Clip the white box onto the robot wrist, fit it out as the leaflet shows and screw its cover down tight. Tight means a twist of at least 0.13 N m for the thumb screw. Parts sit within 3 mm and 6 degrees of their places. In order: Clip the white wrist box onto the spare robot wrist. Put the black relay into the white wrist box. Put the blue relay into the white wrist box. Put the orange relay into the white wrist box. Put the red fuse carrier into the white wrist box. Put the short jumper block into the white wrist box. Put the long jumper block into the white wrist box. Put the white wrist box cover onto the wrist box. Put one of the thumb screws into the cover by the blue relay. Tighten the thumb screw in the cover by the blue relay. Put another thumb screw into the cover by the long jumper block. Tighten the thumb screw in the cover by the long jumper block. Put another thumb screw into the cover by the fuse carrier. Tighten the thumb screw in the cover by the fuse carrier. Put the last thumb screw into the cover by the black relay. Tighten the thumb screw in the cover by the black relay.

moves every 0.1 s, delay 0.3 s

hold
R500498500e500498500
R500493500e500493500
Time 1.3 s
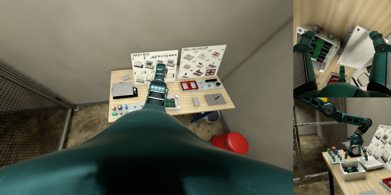C563 R526690358500600500501500600148t500416653i573542653m427542653e514608315

R500489500e500488500
R500490500e500489500
Re500495500
hold
R500500500
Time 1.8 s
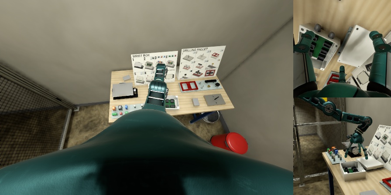C563 R526690358500600500501500600148t500416653i573542653m427542653e514609315

hold
hold
R500499500500507500500
R500500500500515500500
R500500501500522500500
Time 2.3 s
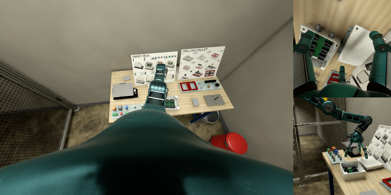C563 R526690358500600500501500600148t500416653i573542653m427542653e514608315

R500500501500527500500
R502500505502534500500
R503500509504539500500
R503500511505534500500
R502500510505525501500
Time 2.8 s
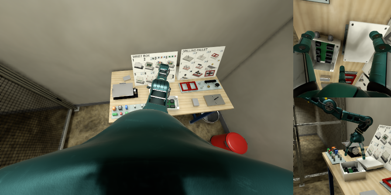C563 R526690358501600500535500594148t500416653i573542653m427542653e517606316

R501500504502520501500
R500500499498520502500
R499500495496519502500
R499500495496519502500
R499500494497519501500
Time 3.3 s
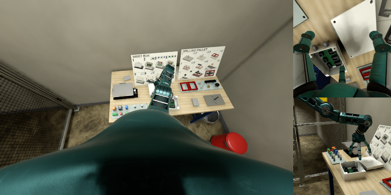C563 R527690363502600505576496564148t500416653i573542653m427542653e521612311

R499500493499519500500
R499500491500519500500
R500501486500519500500
R503500474500522500500
R506500462500525500500
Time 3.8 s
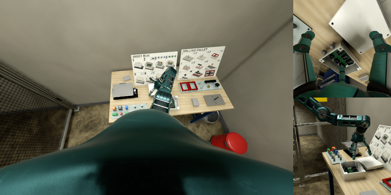C563 R526690359500600500594500535148t500416653i573542653m427542653e522617306

R507500452500528500500
R508500448500530500500
R508500446500532500500
R508500446500532500500
R507501449500530500500
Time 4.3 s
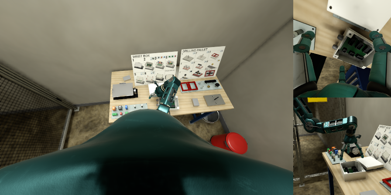C563 R529690342500600500600500492148t500416653i573542653m427542653e519634284

R507501454500527500500
R506501465499521499500
R504500475499515499500
R502500488499508500500
R501501496
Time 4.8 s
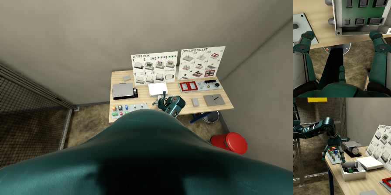C563 R533690317499600501582501442148t500416653i573542653m427542653e509644257

hold
hold
hold
B501500497
B502500491
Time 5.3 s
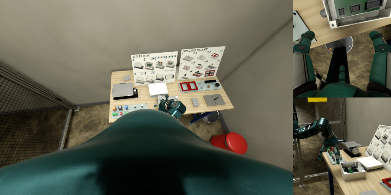C563 R534690312499600500575500434148t500416653i573542653m427542653e505645251

B504500482
B505500475
B507500468
R501500500 B508500462
B510500455
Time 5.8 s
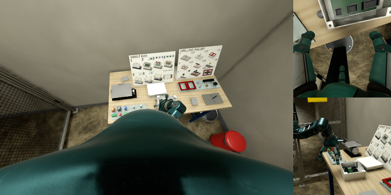C563 R534690312500600500576500434148t500416653i573542653m427542653e505645251

B511499449
B512499444
B513499439
B515499434
B516499428
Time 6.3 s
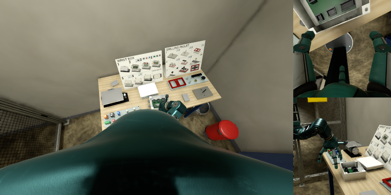C563 R534690312500600500576500435148t500416653i573542653m427542653e505645251

R501500500 B517499424
B517499421
B518499418
B518498415
B519498413
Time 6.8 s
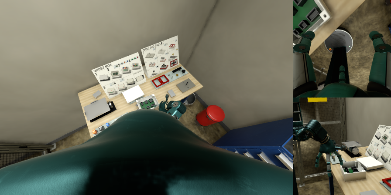C563 R534690312500600500576500435148t500416653i573542653m427542653e505645250

B519498412
B520498412
B520498411
B520498412
B519498413
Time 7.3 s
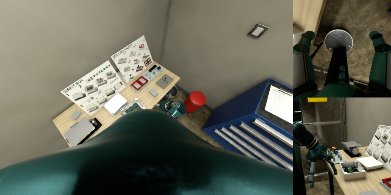C563 R534690312500600500576500435148t500416653i573542653m427542653e505645250

B518498414
B518498416
B518498419
B517498422
B516498426
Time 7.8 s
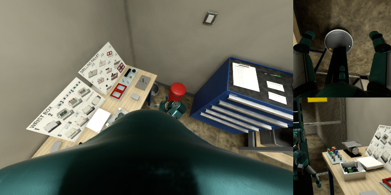C563 R534690312500600500576500435148t500416653i573542653m427542653e505645250

B515498430
B515499435
B513499440
B512499445
B510499450
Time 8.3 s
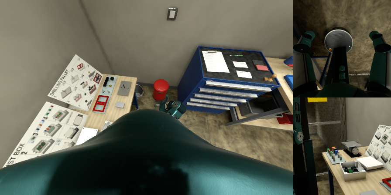C563 R534690312500600500576500435148t500416653i573542653m427542653e505645250

B509499457
R499500500 B508499464
B507499470
B505499477
B503499484
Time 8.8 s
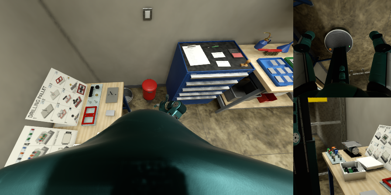C563 R534690312499600500576500435148t500416653i573542653m427542653e505645251

R499499500 B501499491
B500499497
B500499504
B501499510
B502499518
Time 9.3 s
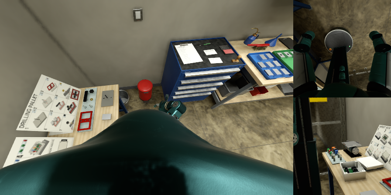C563 R534690312500600500576500435148t500416653i573542653m427542653e505645251

B502499524
B503499531
B503499536
B504499542
R499500500 B504499547
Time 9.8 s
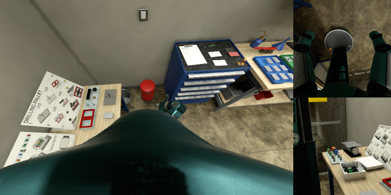C563 R534690312500600500576500435148t500416653i573542653m427542653e506645251

B505499552
B505499557
B506500562
B507500567
B507500572
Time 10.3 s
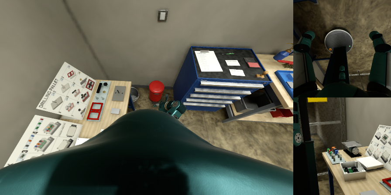C563 R533690312500600500576500435148t500416653i573542653m427542653e506645251

B507500576
B508500579
R499500500 B508500582
B508500586
B508500589
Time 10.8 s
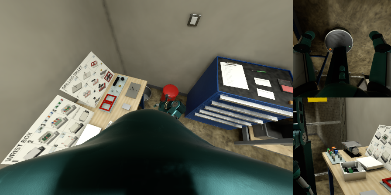C563 R533690312500600500576500435148t500416653i573542653m427542653e506645250

B509500591
B509500593
B509500594
B509500594
B510500595
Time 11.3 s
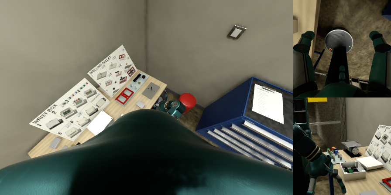C563 R533690312500600500576500435148t500416653i573542653m427542653e506645250

B510500595
B509500596
B509500595
B509500593
B509499591
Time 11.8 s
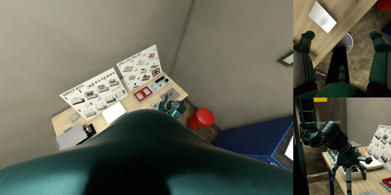C563 R533690312500600500576500435148t500416653i573542653m427542653e506645250

B509499588
B509499586
B508499584
B508499581
B508499576
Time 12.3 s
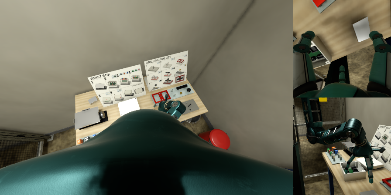C563 R533690312500600500576500435148t500416653i573542653m427542653e506645250

B508499572
B507499568
R501500500 B506499562
B506499557
B506499551
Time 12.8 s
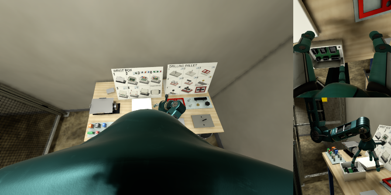C563 R533690312500600500576500435148t500416653i573542653m427542653e506645251

B505499546
B504499541
B504498534
B503498528
B503498522
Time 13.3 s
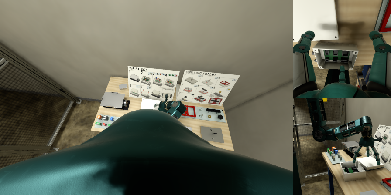C563 R533690312500600500576500435148t500416653i573542653m427542653e506645251

B502498515
R501500499 B501498508
hold
hold
R499500490501503499500 B500500500
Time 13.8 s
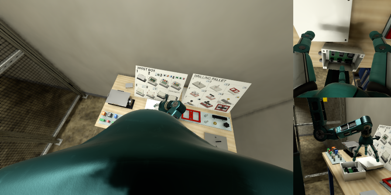C563 R533690312500600500576500435148t500416653i573542653m427542653e506645251

R497500479503506499500
R495500467505509499500
R494500462505510498500
R495500466504509498500
R496500476503507499500
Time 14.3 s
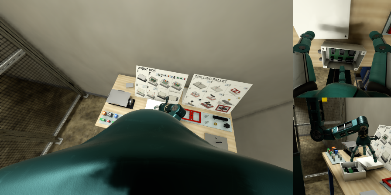C563 R533690306500600503572501431148t500416653i573542653m427542653e502645247

R499500488
hold
hold
hold
Rt500491496i507504497m493504497
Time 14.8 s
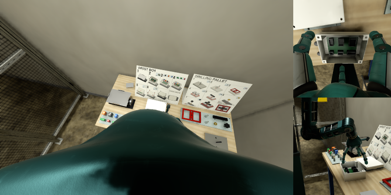C563 R532690294503600509563505423148t500416653i573542653m427542653e489644237

Rt500488494i511506494m482511488
Rm479512486
Rm481511485
R500500500m488507489
hold
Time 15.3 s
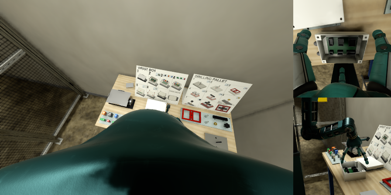C563 R532690294503600508563505423148t500407648i580546649m417548647e489644237

Rm497502497
hold
hold
R500510499
R500521499
R499527499
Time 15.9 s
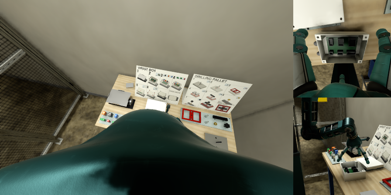C563 R531690294503600508563504423148t500404646i583548647m401557634e489644237

R499528499
R500525499
R500521500
R501512501
hold
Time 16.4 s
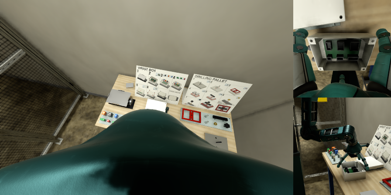C563 R531701293503600508563504423148t500404646i584548647m401557634e488643236

hold
hold
Rt500497498i488493506m510494509
Rt500511505i484491507m520489515
Rt500508504i477487509m521488515
Rt500519509i494497503m522487514
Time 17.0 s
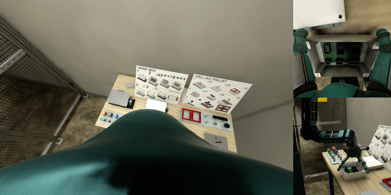C563 R531705294503600508563504423148t500404646i583548647m401557634e488643236

Rt500519508i488493504m522487513
R499501500t500522508i476486507m522487513
Rt500521507
R499502499500500499500i480489506
Rt500516505i486493504m524486514
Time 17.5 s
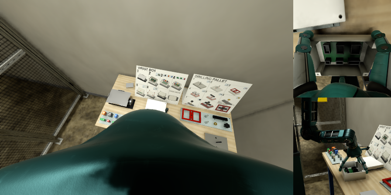C563 R531705294502600508563505423148t500414652i574543651m409552641e488644236

Rt500515505i488495504m525485514
Rt500514504i489496503m525485514
hold
R499501498
R499493499498501500500
R499482499497502500500
R498470502496503501500
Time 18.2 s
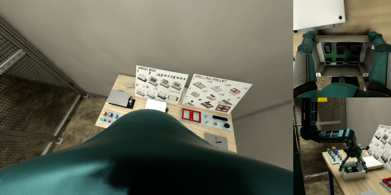C563 R531705294503600509563505423148t500418654i570541653m408553640e488643236

R494464505495504502500
R481464513495501502500
R467468521496497502500
R458474525498493501500
R455477528499491501500
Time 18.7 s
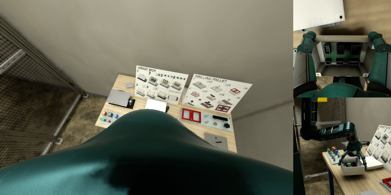C563 R530694294502600504560502420148t500418654i570541653m408553640e489644236

R454479529500489501500
R453481529500489501500
R452484529501491501500
R451488530501494501500
R451491530502496501500
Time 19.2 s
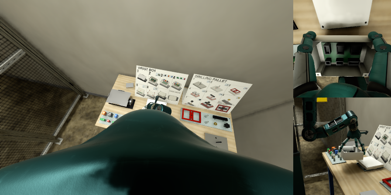C563 R510681306501600500569499427148t500418654i570541653m408553640e497644236

R450494530502498501500
R450496530502500500500
R450497531503501500500
R450498531503501501500
R450499531503501501500
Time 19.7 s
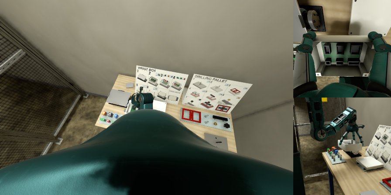C563 R485675321501600502576500434148t500418654i570541653m408553640e501645248

R451499530503502500500
R452498530503502500500
R455498528503501501500
R461498524502501501500
R471499518502501500500
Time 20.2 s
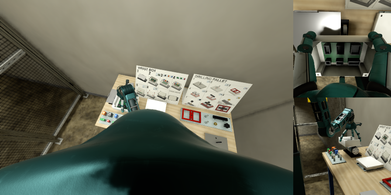C563 R459675336502600506574502433148t500418654i570541653m408553640e494643264

R481499513
R491499507
hold
hold
R501499499500500501500
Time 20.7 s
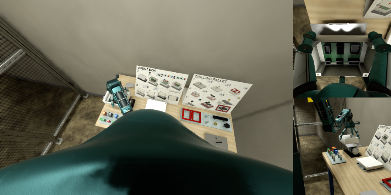C563 R441675347503600509572504431148t500418654i570541653m408553640e484638275

hold
hold
hold
R501501507
R502503513500499501500
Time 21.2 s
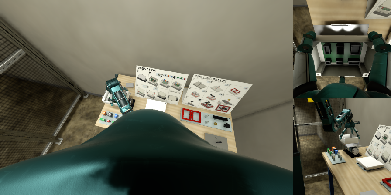C563 R440675348502600509572505431148t500418654i570541653m408553640e484638276

R503504516
R502504514501499501500
R501503509
R501503502
R500504499
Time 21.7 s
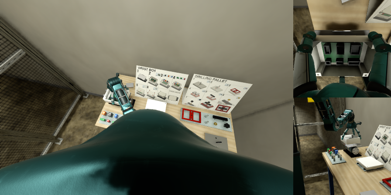C563 R441676353501600510573506432148t500418654i570540653m408553640e484637278

R500505499
R500506499
R500507500
R500510500
R499512500
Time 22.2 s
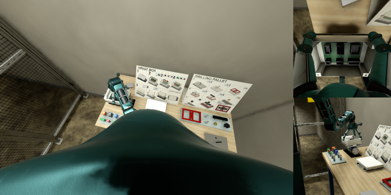C563 R441679354500599511573507432148t500418654i570540653m408553640e484636279

R500511499
R501514499i489494503
R501517499i486492504
R501518499i485492504
R501518499
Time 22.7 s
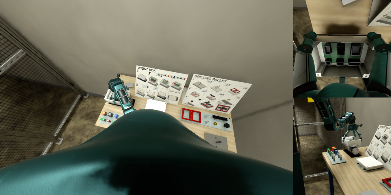C563 R440681355500599511573507432148t500419654i568539653m408553639e483637280

Rt500513504
R501513498t500514504
R501508498
R501504498
R501501498
R501500498
